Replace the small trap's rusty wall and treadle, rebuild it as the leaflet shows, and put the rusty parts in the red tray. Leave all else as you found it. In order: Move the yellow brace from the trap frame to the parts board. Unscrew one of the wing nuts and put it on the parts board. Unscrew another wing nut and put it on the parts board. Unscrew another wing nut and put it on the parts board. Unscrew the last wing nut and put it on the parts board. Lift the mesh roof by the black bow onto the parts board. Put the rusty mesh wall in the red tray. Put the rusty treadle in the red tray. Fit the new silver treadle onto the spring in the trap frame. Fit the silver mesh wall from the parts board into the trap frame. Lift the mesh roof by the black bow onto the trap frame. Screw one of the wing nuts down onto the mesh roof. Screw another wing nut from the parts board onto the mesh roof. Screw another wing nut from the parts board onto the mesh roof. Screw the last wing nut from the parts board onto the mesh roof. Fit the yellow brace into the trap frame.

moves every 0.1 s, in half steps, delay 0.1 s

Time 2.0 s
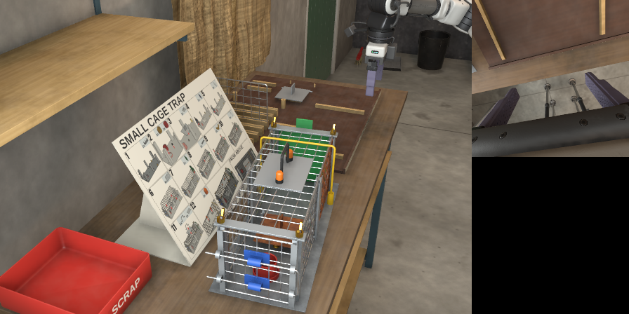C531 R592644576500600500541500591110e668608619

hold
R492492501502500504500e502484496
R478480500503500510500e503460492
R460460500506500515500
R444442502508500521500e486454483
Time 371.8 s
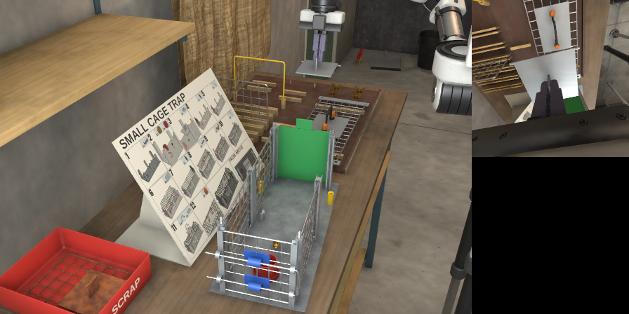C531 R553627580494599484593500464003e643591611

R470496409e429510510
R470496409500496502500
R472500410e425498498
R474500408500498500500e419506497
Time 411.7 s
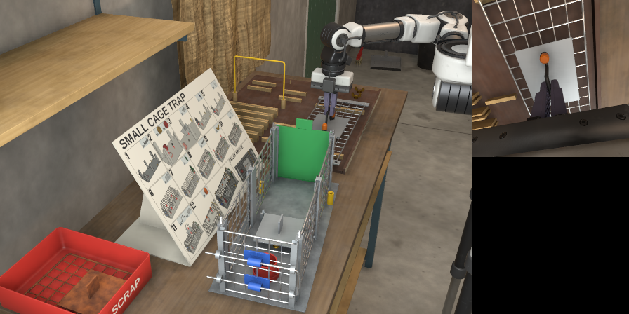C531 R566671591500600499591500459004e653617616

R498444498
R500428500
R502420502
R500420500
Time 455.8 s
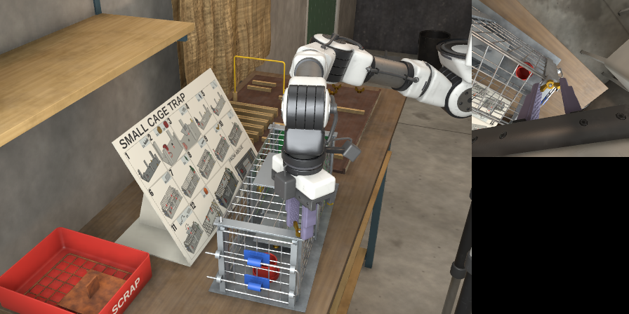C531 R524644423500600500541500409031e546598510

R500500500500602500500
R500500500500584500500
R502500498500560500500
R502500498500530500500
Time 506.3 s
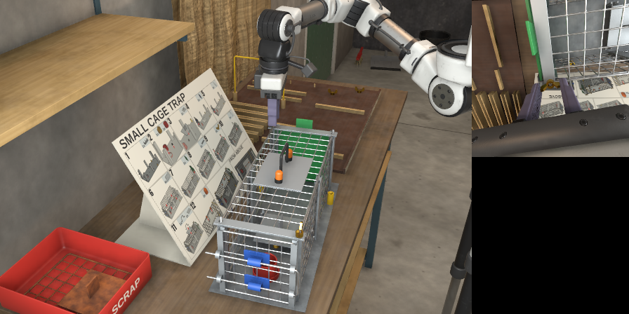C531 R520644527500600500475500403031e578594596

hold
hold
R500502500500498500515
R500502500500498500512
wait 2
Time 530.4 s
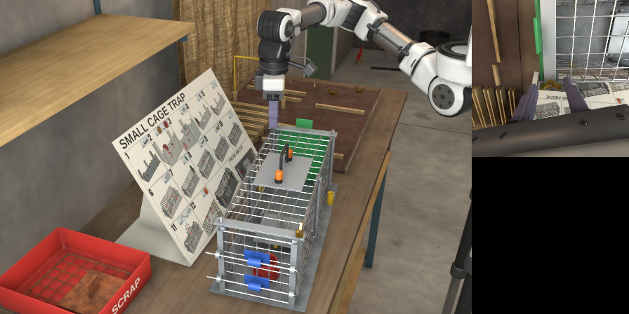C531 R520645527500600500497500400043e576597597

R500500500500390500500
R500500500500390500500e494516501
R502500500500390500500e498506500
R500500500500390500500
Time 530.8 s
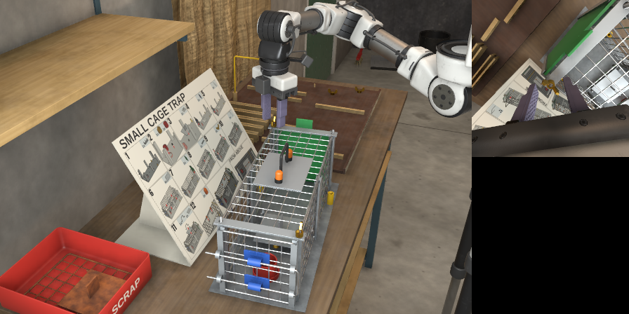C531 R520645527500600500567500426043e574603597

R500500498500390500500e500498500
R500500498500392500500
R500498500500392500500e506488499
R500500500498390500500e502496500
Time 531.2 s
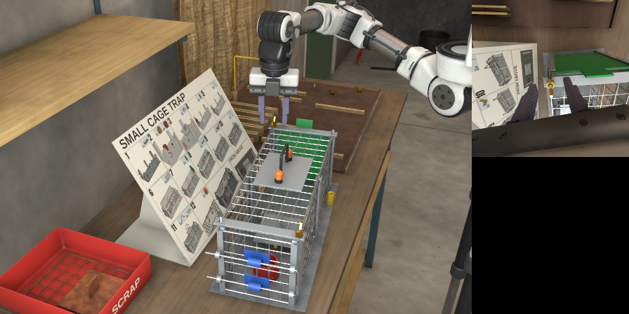C531 R520644527500600500600500493043e574604597

R500500502500390500500
R500500500500390500500e500498500
R500502500500392500500
R500498502500406500500e498506500
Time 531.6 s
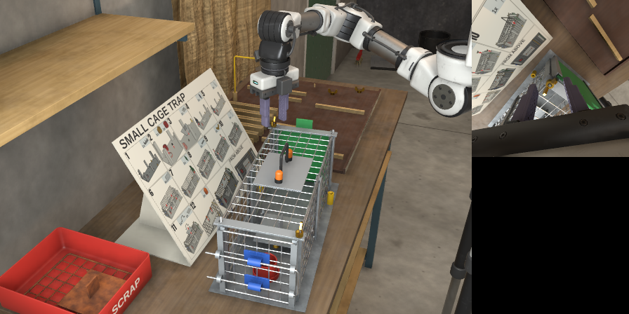C531 R520645527500600500576500565043e574604597

R500500500500426500500e504492500
R498500500500456500500e510476499
R500500500500482500500
hold
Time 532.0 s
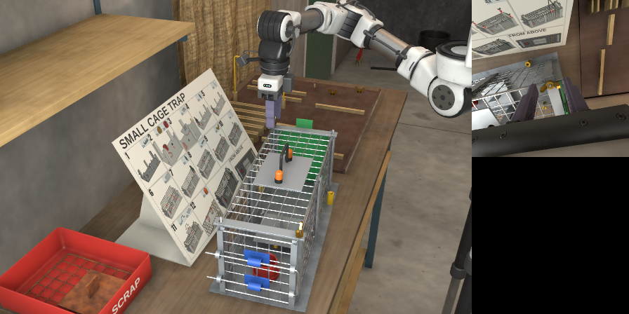C531 R520644527500600500532500595043e575602597

hold
R500500500500502500460
R500500500500500500460
R500500500500500500460
hold
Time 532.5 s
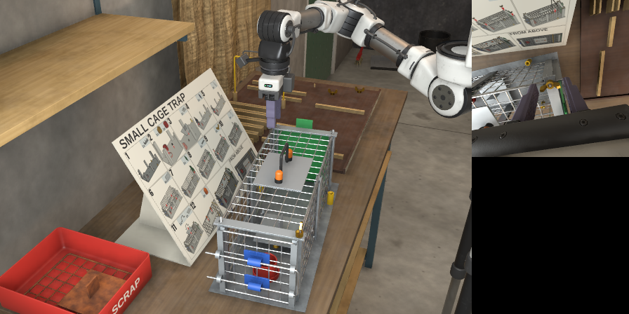C531 R520645527500600500530500595034e575602597

R500500500500500500490
R500500500500500500490
R500500500500510500490
R502500500500532500500
R502500500500558500500
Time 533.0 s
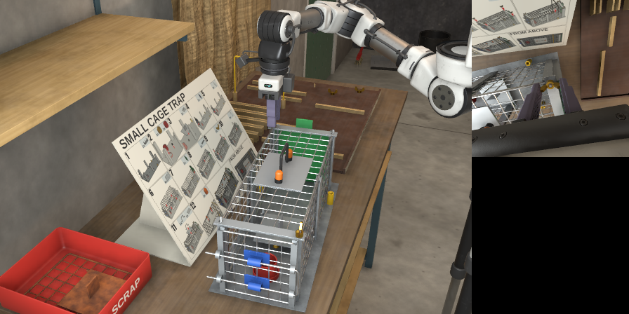C531 R520645527500600499533500595031e575602597

R502500500500584500500
R502500500500600500500
R502500500500608500500e510476497
R502500500500610498500e504490498
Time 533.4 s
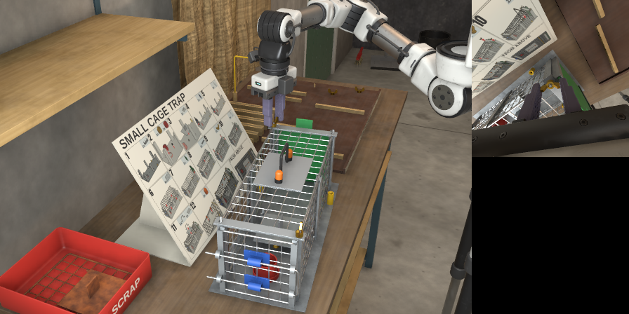C531 R520645527500600499576500565031e577597597

R502500500500610498500e502492498
R502500500500610498500e498500500
R500500500500610498500
R500500500500610498500e498504498
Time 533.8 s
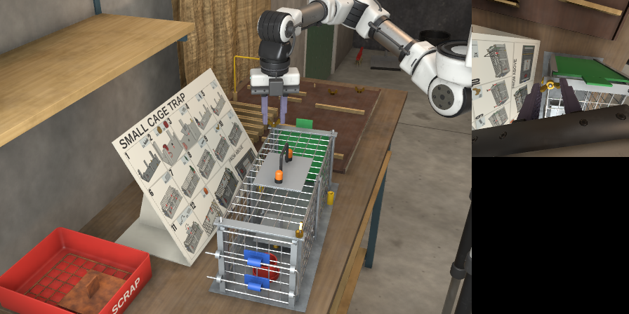C531 R520645527500600500600500493031e578595596

R500500500500610498500e500502498
R500500500500610498500e494512501
R502500500500610498500e498500500
R500500500500610498500e498502500
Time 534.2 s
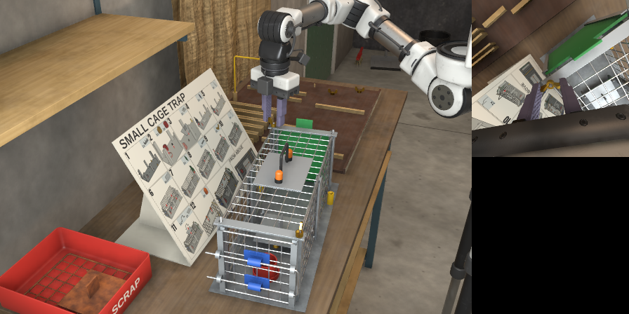C531 R520645527500600500566500425031e578595596

R502500500500610498500e500500500
R502500500500602498500
R502500500500584500500e498506502
R500500500500560500500
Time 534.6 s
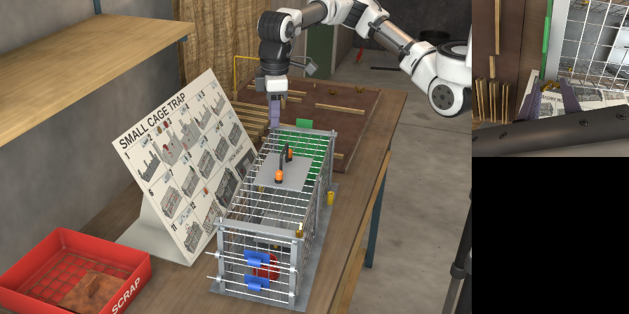C531 R520645527500600500496500400031e578594596

R500500500500530500500e494514503
hold
hold
R502500500498500500514
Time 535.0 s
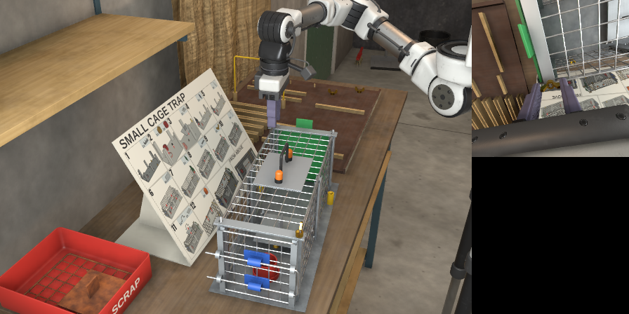C531 R520645527500600500470500405031e577596596

R502500500498500500512
hold
hold
hold
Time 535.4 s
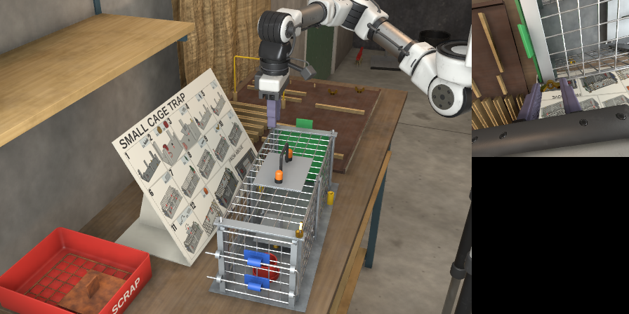C531 R520645527500600500469500405031e577596597

R500500500500500500500
R498500500500498500500
R498500500500480500500
R500500500500458500500
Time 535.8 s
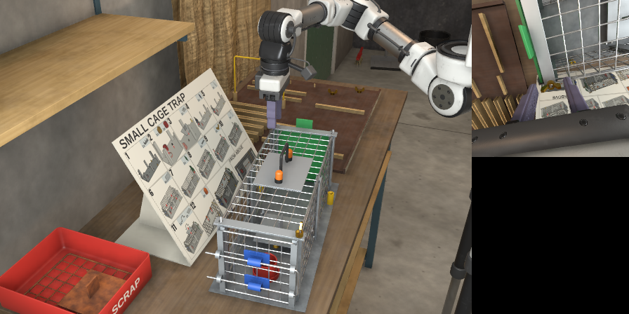C531 R520645527500600500470500405043e577596597

R500500500500428500500
R500500500500406500500
R500500500500394500500
R500500500500392500500e490524501
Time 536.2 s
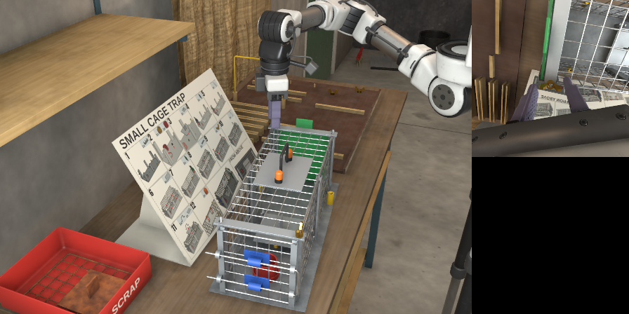C531 R520645527500600500515500401043e575601597

R500500500500390500500e498504498
R500500500500390500500
R500498500500390500500e500498500
R500500500500390500500e500498500
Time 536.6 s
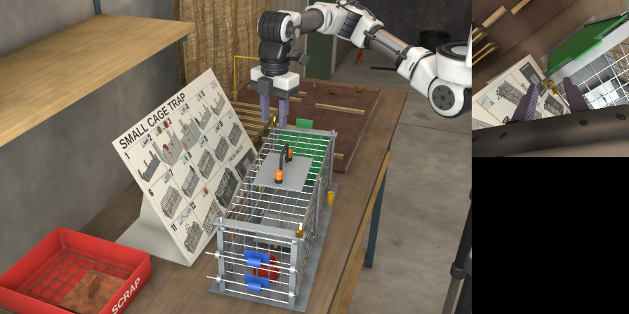C531 R520645527500600500580500440043e574604597

R500500500500390500500
R500502500500390500500e500500500
R498500500500392500500
R500498502500392500500e506488501
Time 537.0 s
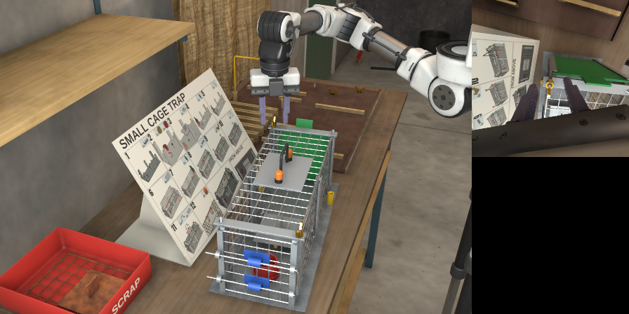C531 R520645527500600500599500513043e574604597

R502500500498390500500e504496502
R500500500500392500500
R500502498500406500500e500498500
R498502500500426500500e504488500
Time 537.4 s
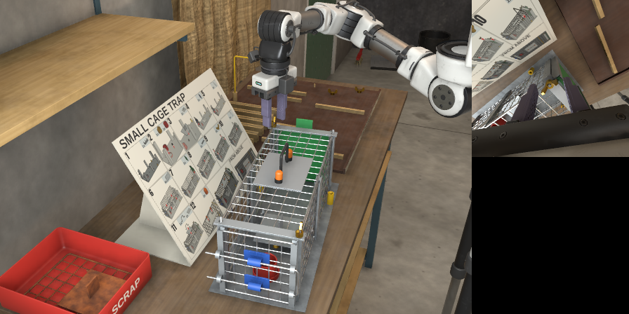C531 R520644527500600500562500578043e574604597

R500498502500456500500
R500500500500482500500
hold
hold
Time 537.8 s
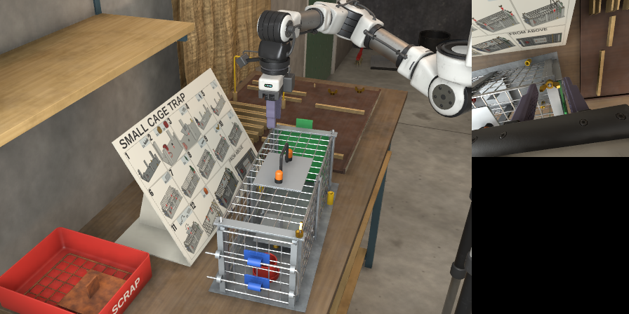C531 R520645527500600500531500595043e574603597

R502500500500500500460
R500500500500500500460
R500500500500500500460
hold
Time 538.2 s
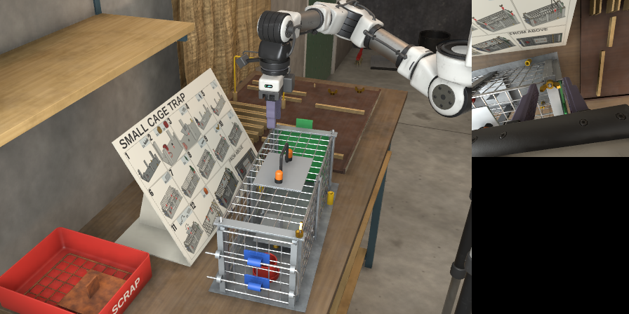C531 R520645527500600500530500595034e574603597

R500500500500500500490
R500500500500500500490
R500500500500502500490
R500500500500520500500
R500500500500544500500
R500500500500572500500
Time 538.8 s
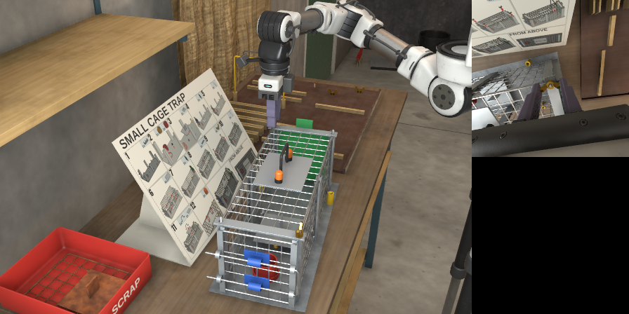C531 R520645527500600500535500594031e574603597

R500500500500594500500
R500500500500606500500
R500500500500608500500e513470495
R500500500500608500500e506488497
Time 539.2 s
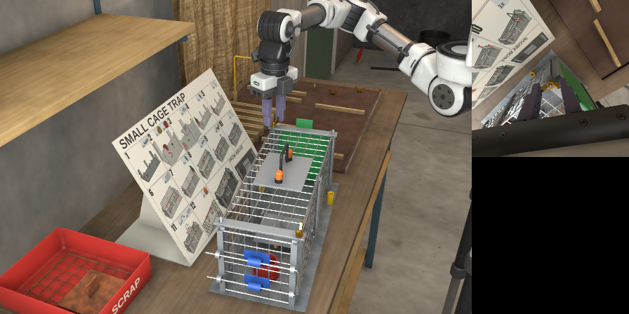C531 R520645527500600500582500557031e577597597

R500500500500610500500
R500500500500610500500e498502500
R500500500500610498500e498502500
R500500500500610498500e494512503
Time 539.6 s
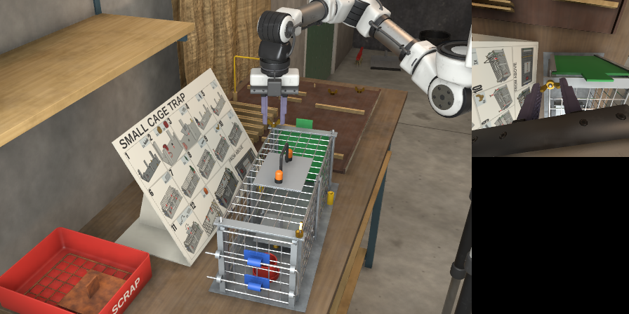C531 R520645527500600500599500483031e578594596

R500500500500610500500
R500500500500610498500e498504500
R500500500500610498500e498502500
R500500500500610500500e500502500
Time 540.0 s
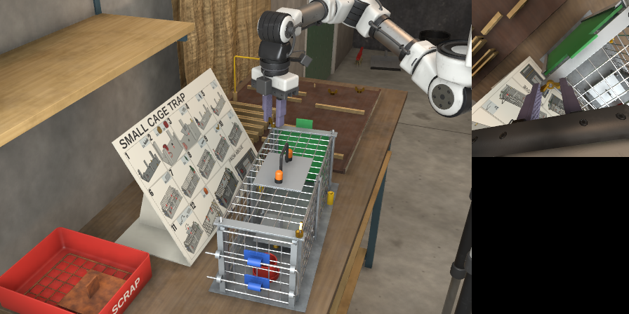C531 R520645527500600500559500419031e578594596

R500500500500608500500e500500500
R500500500500594500500
R500500500500574500500e502496500
R500500500500544500500
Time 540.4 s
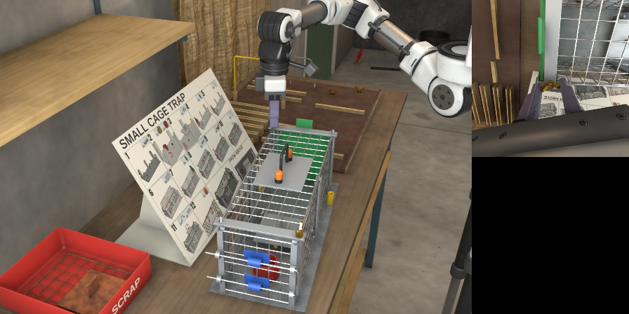C531 R520645527500600500489500401031e578594596

R500500500500518500500
hold
hold
R500500500500500500514
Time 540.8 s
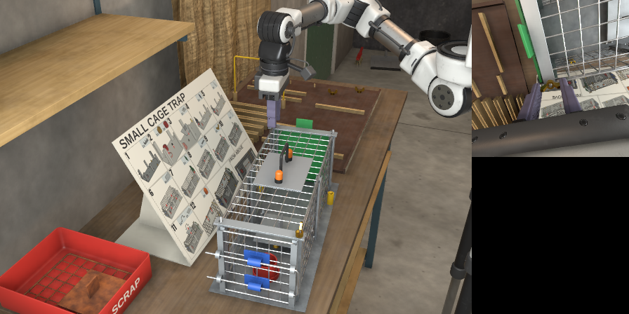C531 R520645527500600500469500405031e578594596

R500500500500500500512
hold
hold
R500498500500492500500e496510502
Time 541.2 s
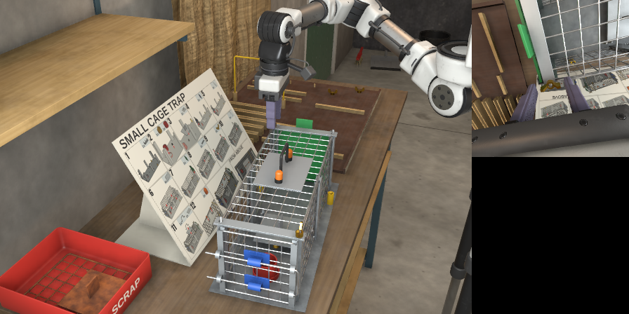C531 R520645527500600500469500405043e578594596

R500498500500470500500
R500500500500442500500
R500500500500416500500
R500500500500398500500
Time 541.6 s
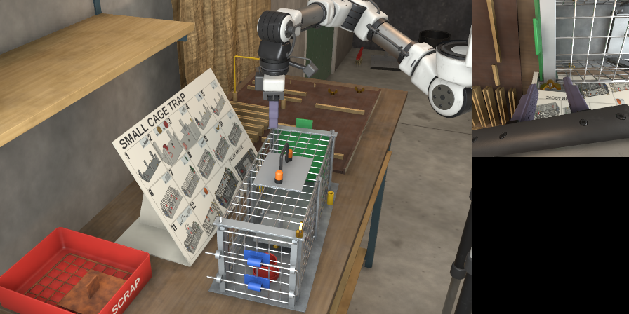C531 R520645527500600500497500400043e577597597

R500500500500392500500
R500502502500390500500
R502500500500390500500e498508502
R500500500500390500500
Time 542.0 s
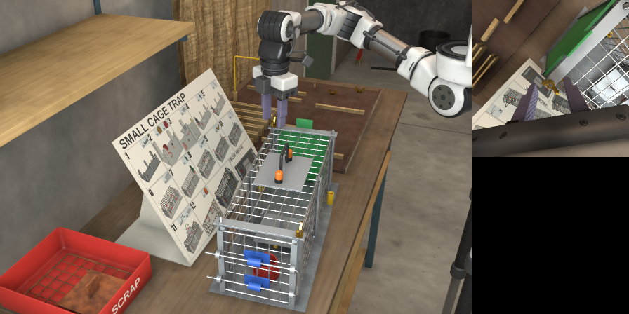C531 R520645527500600500567500426043e574604597

R500500500500392500500e500496500
R500502500500390500500e502498500
R500500500500390500500
R500500498500390500500e500500500
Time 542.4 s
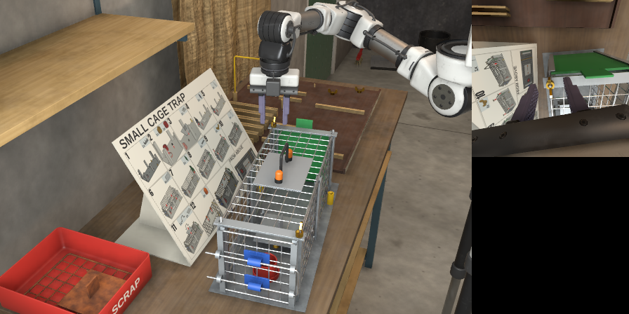C531 R520645527500600500600500494043e574603597

R500500500500392500500e500498500
R500500502500392500500e504490502
R500502500500390500500e502498500
R498500500500398500500
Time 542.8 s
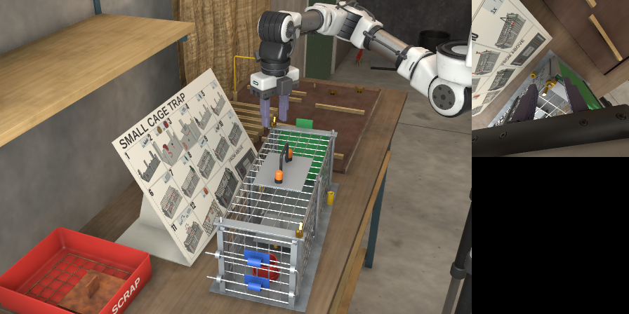C531 R520645527500600500576500565043e574604597

R500502500500416500500e498506500
R500500500500440500500e506482499
R502500500500468500500
hold
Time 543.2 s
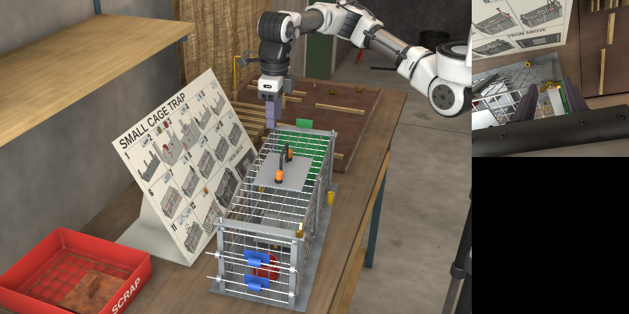C531 R520645527500600500532500595043e574603597

hold
hold
R500498500500502500460
R500500500500500500460
R500500500500500500460
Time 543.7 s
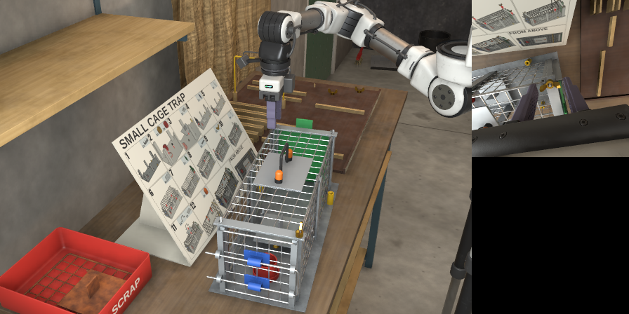C531 R520645527500600500531500595043e575602597

R500500500500500500460
hold
hold
R500500500500510500500
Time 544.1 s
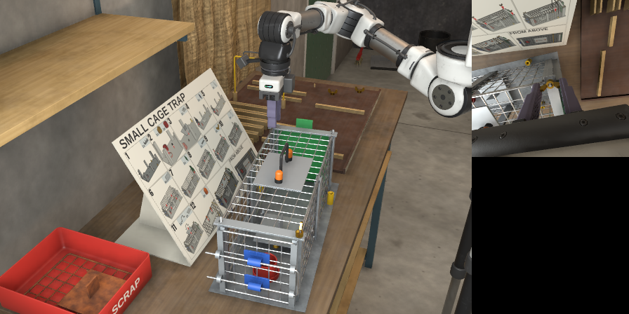C531 R520645527500600500530500595031e575602597

R500500500500534500500
R500500500500560500500
R500500500500588500500
R500500502500604500500e517456492
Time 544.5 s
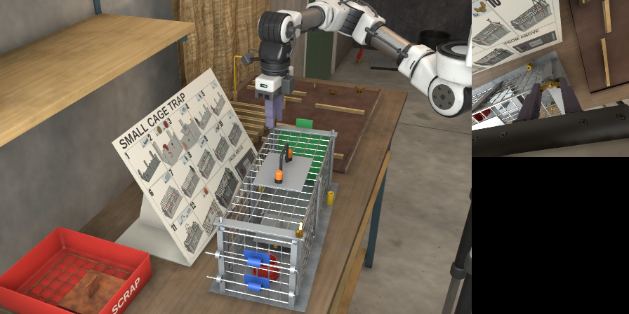C531 R520645527500600499557500582031e576600597

R500500502500612500500e511470495
R500500502500614498500e504488498
R500500502500614498500e498504500
R500500500500612498500e498502498
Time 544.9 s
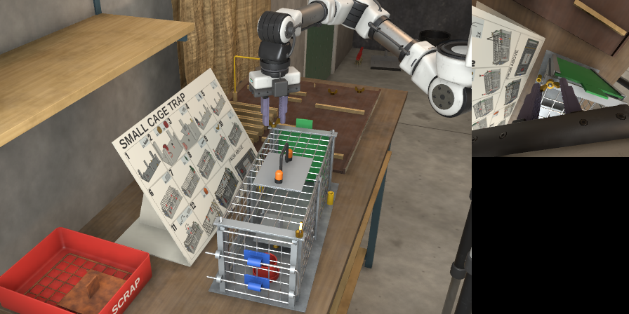C531 R520645527500600499598500517031e578595596

R500500502502610498500e500496498
R500500502500606498500e498502500
R500500502500596498500
R502500502500586498500e500498498
